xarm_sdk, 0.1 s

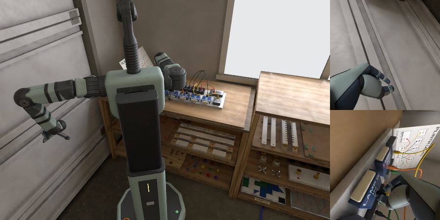R 616 -306 74, 43 -61 -66, 83 56 3, 0, tips 11 31 104, 13 49 106, 5 38 53, -8 36 47. L 167 595 96, -24 71 -66, -96 -26 8, 1, tips 13 -29 105, 13 -49 106, 5 -36 62, -8 -33 55. Base. Camera -914 3 996, 80 -12 -58, -17 -99 -3
right.set_servo_cartesian([615.8, -306.1, 74.4, 177.2, 48.4, 121.7])
right.set_gripper_position(0)
right.move_thumb(11.5, 31.3, 103.5)
right.move_index(13.1, 49.0, 106.1)
right.move_middle(5.3, 37.9, 52.6)
right.move_ring(-8.4, 36.0, 47.1)
left.set_servo_cartesian([167.4, 594.9, 95.6, 173.3, 48.2, -80.1])
left.set_gripper_position(8)
left.move_thumb(13.0, -29.4, 104.6)
left.move_index(13.4, -49.3, 105.6)
left.move_middle(5.3, -36.2, 62.1)
left.move_ring(-8.3, -33.3, 55.2)
base.move(0.0, 0.0, 0.0)

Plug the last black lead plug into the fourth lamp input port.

right.set_servo_cartesian([615.0, -308.0, 75.6, 178.1, 48.1, 122.1])
right.move_thumb(18.3, 61.2, 87.2)
right.move_index(20.8, 14.9, 85.5)
right.move_middle(5.3, 38.0, 52.5)
right.move_ring(-8.4, 36.1, 47.1)
left.set_servo_cartesian([167.6, 594.5, 96.1, 173.3, 48.2, -80.1])
left.move_thumb(13.1, -29.0, 104.4)
left.move_index(13.8, -49.8, 105.8)
left.move_middle(5.3, -36.4, 61.7)
left.move_ring(-8.4, -33.8, 55.3)
